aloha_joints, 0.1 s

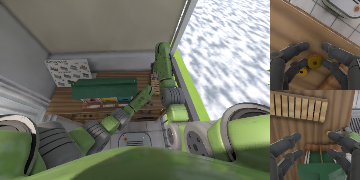R joints 0 11 66 30 128 137 -52, 590 -200 286, 0 0 -100, -100 0 0, 48, tips 19 -32 147, 18 32 147, -18 32 147, -18 -32 146. L joints -42 19 17 45 150 97 132, 439 -122 40, 0 0 -100, -49 87 0, 19, tips 19 18 147, 18 -17 146, -18 -20 148, -18 20 148. Torso joints 843. Base. Camera 102 -5 893, 50 -2 -87, -5 -100 0
[-0.732, 0.326, 0.305, 0.786, 2.621, 1.698, 2.300, 0.15, 0.019, 0.018, 0.147, 0.018, -0.017, 0.146, -0.018, -0.020, 0.148, -0.018, 0.020, 0.148, 0.002, 0.197, 1.147, 0.532, 2.236, 2.391, -0.908, 0.38, 0.019, -0.032, 0.147, 0.018, 0.032, 0.147, -0.018, 0.032, 0.147, -0.018, -0.032, 0.146, 0.843, 0.000, 0.000, 0.000]

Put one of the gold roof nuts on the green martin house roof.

[-0.727, 0.246, 0.399, 0.866, 2.563, 1.827, 2.250, 0.15, 0.019, 0.018, 0.146, 0.018, -0.017, 0.146, -0.018, -0.010, 0.144, -0.018, 0.010, 0.144, 0.002, 0.195, 1.149, 0.533, 2.235, 2.392, -0.908, 0.38, 0.019, -0.032, 0.147, 0.018, 0.031, 0.147, -0.018, 0.032, 0.147, -0.018, -0.032, 0.146, 0.843, 0.000, 0.000, 0.000]
